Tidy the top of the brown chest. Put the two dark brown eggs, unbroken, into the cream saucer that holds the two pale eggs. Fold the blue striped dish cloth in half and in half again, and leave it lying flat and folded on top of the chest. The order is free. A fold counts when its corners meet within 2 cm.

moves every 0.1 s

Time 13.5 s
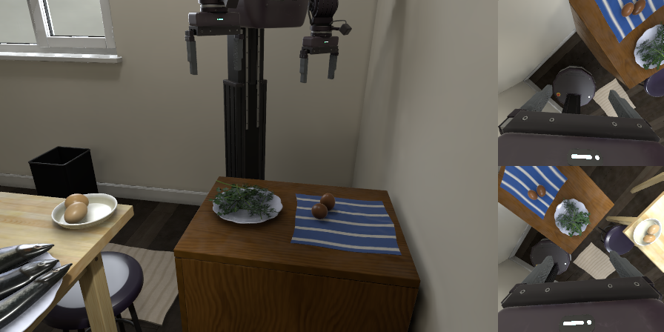C524 R478535466500600500418500443110e429439516 L552552531500600500417500444110e586427574

R500499502500500500484 L500499502
R495498500499500501500
R487496496497500502460
R475493491494501503460
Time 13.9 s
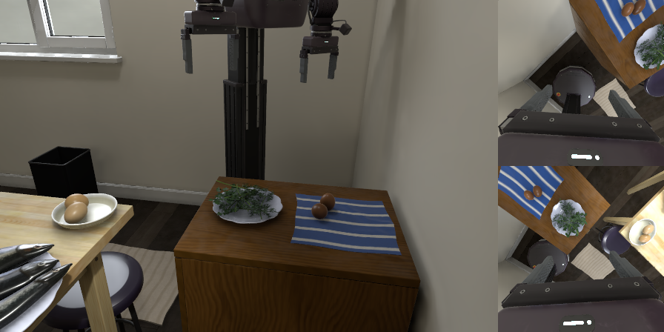C524 R474534464498600497418497444102e428439517 L552552531500600500417500444110e586427574

R461491485491501505460e488497513
R453492481488500507472e488492517
R450494479485500507500e486496519
R457500477484499506500e485502517 L501500501
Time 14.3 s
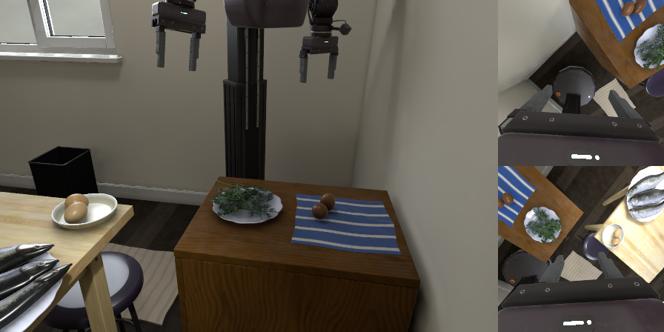C524 R454532454489597478418479446066e420438525 L552552531500600500417500444110e586427574

R468507474483497504500e488505512
R485512472482496502500
R501514472482496500500
R516515472482496498500
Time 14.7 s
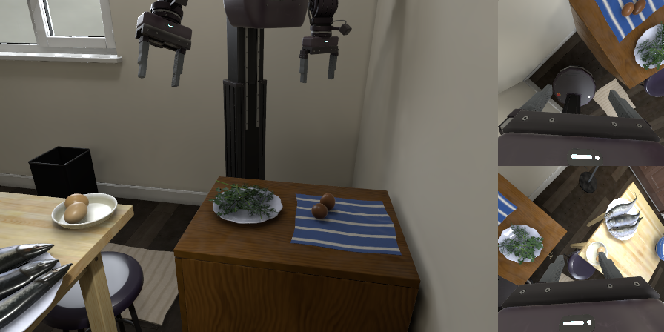C524 R449538441490588453422464449066e416442528 L552552531500600500418500443110e586427574

R527513472482497497500
R534511474482499495500
R539509477482501494500
R543507480484504493500
